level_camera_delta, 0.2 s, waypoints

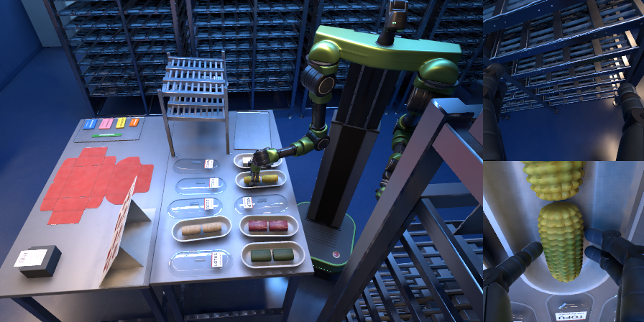R 65 1252 1151, -15 99 -4, 10 -2 -99, 48, tips 0 -33 145, 12 33 147, -12 32 147. L 670 1085 751, 16 51 -85, -94 35 3, 126, tips 0 75 145, 12 -74 147, -12 -74 147. Base. Camera 1289, 0 69 72, 100 0 0

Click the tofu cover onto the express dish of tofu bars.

R500487500500500500501t500499500i500500500m500500500 L500500500 B500500500
